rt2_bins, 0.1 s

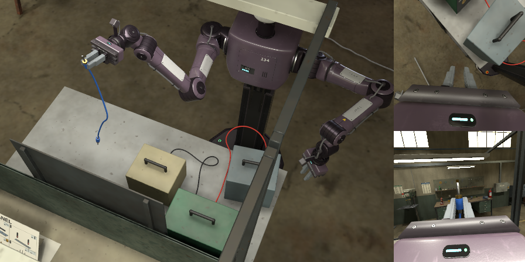R 623 -478 857, 94 -25 21, -26 -97 0, 17. L 469 338 331, 14 -17 -98, -76 -65 1, 22. Base. Camera 1442 221 2046, -50 -19 -85, -36 93 0

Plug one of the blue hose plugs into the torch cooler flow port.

0 128 137 128 128 129 129 254 131 126 125 128 128 118 228 128 128 128
